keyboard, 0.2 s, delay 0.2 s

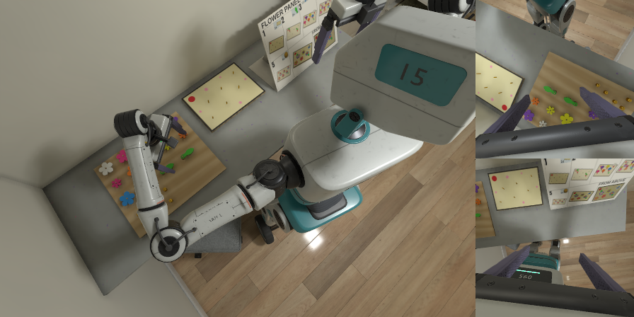R 277 556 545, 0 100 0, 90 0 43, 128. L -223 762 315, 15 98 13, -24 16 -96, 128. Base. Camera 930, -2 94 35, 100 2 0

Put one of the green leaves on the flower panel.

L> d3 f9 w11 k2 q10
